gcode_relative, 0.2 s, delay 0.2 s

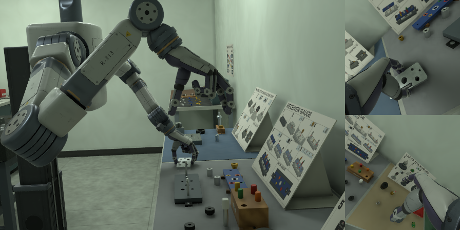R 432 -442 355, 0 0 -100, 100 0 0, 96, tips 15 -12 123, 23 106 124, 6 106 125, -10 40 66, -21 39 59. L 394 311 17, 0 0 -100, -100 7 0, 53, tips 15 -12 125, 24 -80 125, 6 -80 125, -10 -40 65, -22 -39 59. Base. Camera 394 -1227 475, -3 99 -16, 100 2 -5

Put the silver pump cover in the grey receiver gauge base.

T2 G91 G1 X-0.3 Y0.2 Z11.8 A0.0 B0.0 C0.0 S37.5
T2 M100 (thumb) 0.0 -1.1 -0.1
T2 M100 (index) 0.0 1.5 -0.1
T2 M100 (middle) -0.4 1.5 -0.1
T2 M100 (ring) 0.0 0.0 -1.1
T2 M100 (little) 0.0 -0.5 -0.9
